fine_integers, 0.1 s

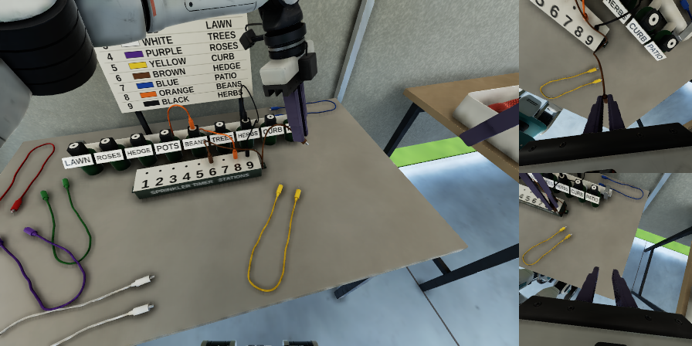R 426 -368 268, 31 15 -94, 43 -90 0, 32. L 521 -91 190, -13 -26 -96, 87 -49 2, 11. Base. Head 0 50. Camera 147 0 494, 64 0 -76, 0 -100 0
42592,-36781,26797,-29425,-6657,-5212,3237,52061,-9051,18986,25585,14884,-3622,1113,0,0,0,24,8700

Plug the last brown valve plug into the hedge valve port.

42594,-36741,26816,-29428,-6661,-5214,3237,52481,-2935,20427,27837,13083,-1706,16,0,3,0,47,8684
